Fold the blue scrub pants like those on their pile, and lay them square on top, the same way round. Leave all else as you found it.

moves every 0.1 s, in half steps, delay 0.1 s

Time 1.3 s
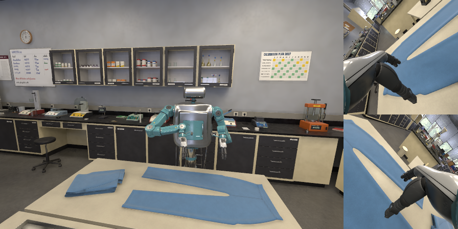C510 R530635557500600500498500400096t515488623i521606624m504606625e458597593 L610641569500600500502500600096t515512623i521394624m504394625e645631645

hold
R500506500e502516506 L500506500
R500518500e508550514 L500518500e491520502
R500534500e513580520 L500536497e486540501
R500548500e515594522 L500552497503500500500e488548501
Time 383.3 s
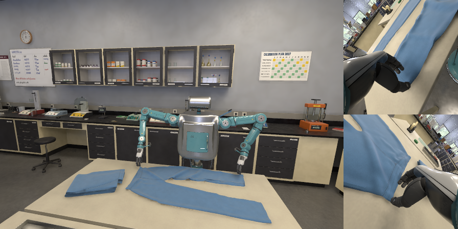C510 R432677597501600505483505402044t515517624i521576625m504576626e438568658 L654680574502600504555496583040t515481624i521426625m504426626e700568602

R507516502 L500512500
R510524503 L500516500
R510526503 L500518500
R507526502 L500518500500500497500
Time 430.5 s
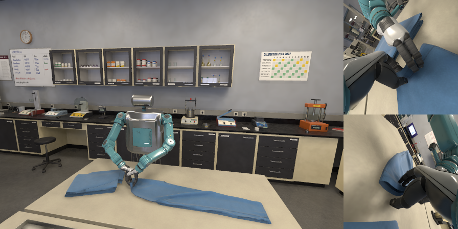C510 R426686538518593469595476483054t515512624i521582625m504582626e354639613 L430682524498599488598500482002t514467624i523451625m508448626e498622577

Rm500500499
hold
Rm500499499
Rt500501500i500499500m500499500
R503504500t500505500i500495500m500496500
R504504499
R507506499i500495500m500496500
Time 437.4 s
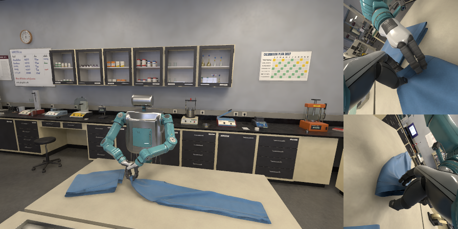C510 R427676538519593469595475483061t515509624i521584625m504585625e351636612 L430670524498599488598500482002t513467624i522451625m509448626e502618575

R503518500495500478500
R506514498498500484500
R510512497498500491500
R515508496498502494500
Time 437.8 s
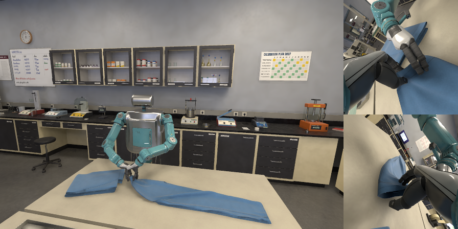C510 R428679538530589467592463484061t515509624i521584625m504584625e352639615 L430670524498599488598500482002t513467624i522451625m509448626e502618575

R516506498499502496500
R517504499500500497500
R514502499
R509500498
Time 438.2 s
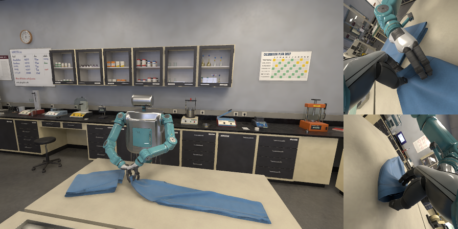C510 R431681538533588466590460484061t515509624i521584625m504584625e355640615 L430670524498599488598500482002t513467624i522451625m509448626e502618575

R504500499499500498500
hold
hold
hold
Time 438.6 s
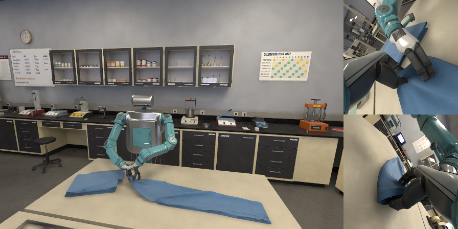C510 R432681537534588466590459484061t515509624i521584625m504584625e356640615 L430670524498599488598500482002t513467624i522451625m509448626e502618575

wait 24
R498506497
R495512494
R495516494
R497516492
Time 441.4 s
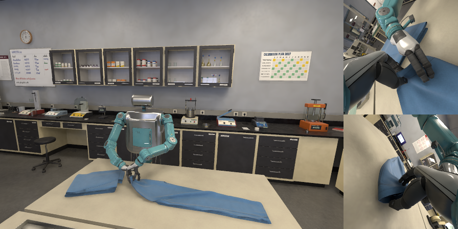C510 R432683536534588466590459484061t515509624i521584625m504584625e357641615 L430670524498599488598500482002t513467624i522451625m509448626e502618575

R499512493
R504506492
R511502494
R516502495
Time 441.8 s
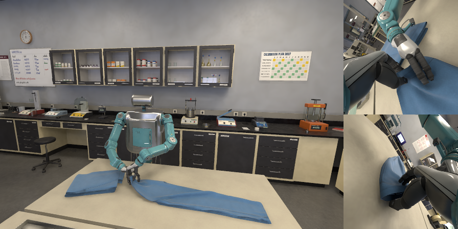C510 R432684535534588466590459484061t515509624i521584625m504584625e359640614 L430670524498599488598500482002t513467624i522451625m509448626e502618575

R519502495
R520502497
hold
R504502499
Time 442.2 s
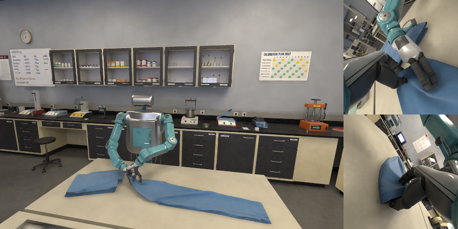C510 R436684534534588466590459484061t514509624i521584625m504584625e362640613 L430670524498599488598500482002t513467624i522451625m509448626e502618575

Rm499501500
hold
Rt501501501
Rm500501501
Rt501505500i500495500m501496500 L499502498
R500502500501500502500t501504500m501495500 L497508500
R500504500502500503500i500495500m500495500 L497514500
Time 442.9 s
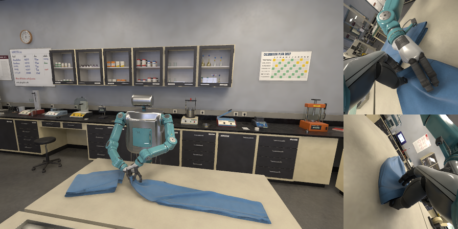C510 R436684534533588466590459484056t515511625i521582625m504583625e362640612 L430671524498599488598500482002t513467624i522451625m509448626e502618575

R501502502501500504500t500504500i500495500m500495500 L497516500
R501502502501500504500t500504500i500495500m500495500 L497514500
Rt500504500i500495500m500495500 L496514498
R500500500500500503500t500504500i500495500m500495500 L496514498
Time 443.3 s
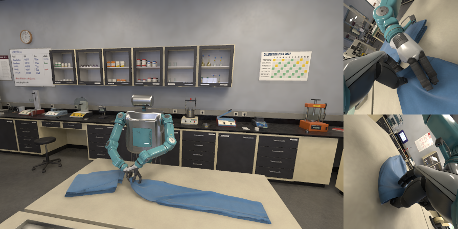C510 R436685534531589467591463483045t515516625i521575625m504576625e362639612 L429674524498599488598500482002t513467624i522451625m509448626e500619575

R500502500501500504500t500504500i500495500m500495500 L497512500
R500502500501500504500t500504500i500495500m500495500 L497510500
R500502500501500504500t500505500i500495500m500495500 L499510498
R501500502501500504500t500505500i500495500m500495500 L499510498
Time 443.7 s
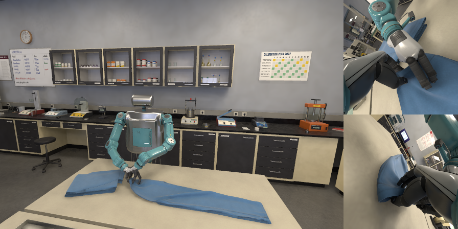C510 R436686534528590467592465483035t515520625i521569625m504570625e362639611 L429677523498599488598500482002t513467624i522451625m509448626e498620575

R500500500501500504500t500505500i500495500m500495500 L499508498
R500502500501500504500t500505500i500495500m500495500 L499508498
Rt500505500i500495500m500495500 L500508500
R500502500501500504500t500506500i500495500m500495500 L500506500
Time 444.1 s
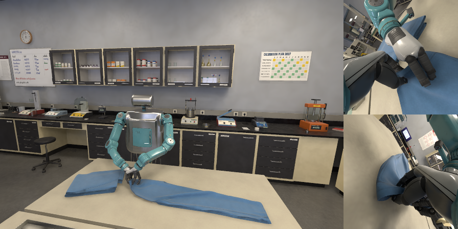C510 R436686535525591468593468483024t515525625i521564625m504564625e362638610 L429678523497599488598500482002t513467624i522451625m509448626e497620576

R501502502501500504500t500506500i500495500m500495500 L500504500
R503500500501500504500t500506500i500495500m500495500 L499504498
R501502502501500504500t500506500i500494500m500495500 L499506498
R500502500501500504500t500506500i500494500m500495500
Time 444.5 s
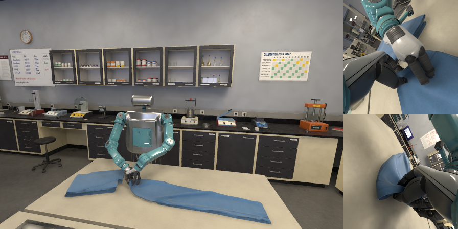C510 R436686535522592468594471483011t515532625i521558626m504558626e362638610 L428679523497599488598500482002t513467624i522451625m509448626e497620576

R500502500501500504500t500506500i500494500m500494500 L502504499
R500502500501500504500t500507499i500493499m500494499 L502504499
R500502500501500504500t500507499i500493498m500494499
R500502500t500505499i500492498m500494499
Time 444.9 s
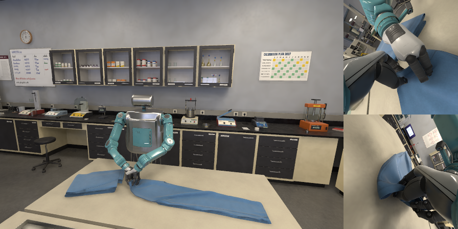C510 R436687535519593469595474483004t515534625i521553626m504553626e363637609 L429680523497599488598500482002t513467624i522451625m509448626e496621576

Rt500504499i500497499m500494499 L502500499
Rt500508498i500496499m500498499
Rt501520493i499488495m501494496
Rt503532488i498483492m501491495 L500500500
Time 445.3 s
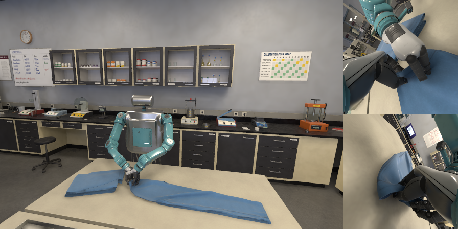C510 R436687535519593469595475483004t515533626i521551626m504551626e363637609 L429680523497599488598500482002t513467624i522451625m509448626e496621576

Rt504536485i497480490m501489494
hold
hold
R498492501501500504500 L503496500e509492498
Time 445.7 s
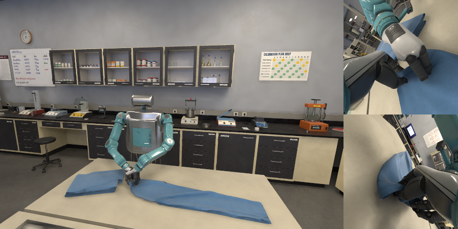C510 R436687535519593469595475483001t516536625i522552626m505552626e363637609 L429680523497599488598500482002t513467624i522451625m509448626e496621576

R497480502501500507500t503533485 L504490499500500503500
R498472504502500509500 L506484498
R497470505502500509500 L506484501501500504500
R497466505500500510500 L507482499502500506500
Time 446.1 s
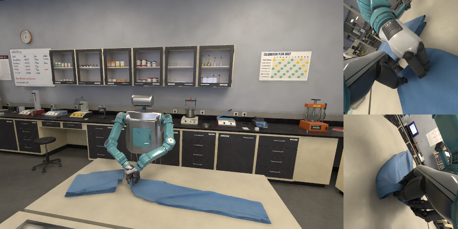C510 R435683535514594470596480482001t516536625i522552626m505552626e361636608 L430678523496599488598502482002t513467624i522451625m509448627e498620575

R495464507501500512500 L508482501502500506500
R497462510503500513500 L508478501499500506500
R499460508504500512500 L507476502499500506500
R500458510502500509500 L507474502501500504500
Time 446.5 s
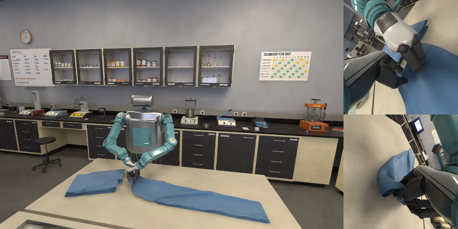C510 R434674537505596471598489482001t516536625i522552626m505552626e359632605 L431673523491599488598507482002t513467624i523451625m509448627e503619576

R501458514501500504500 L507472502m496513493
R501456517 L507468505
R502454522501500502500 L506464511m498514493
R504452525 L506462518t505470487
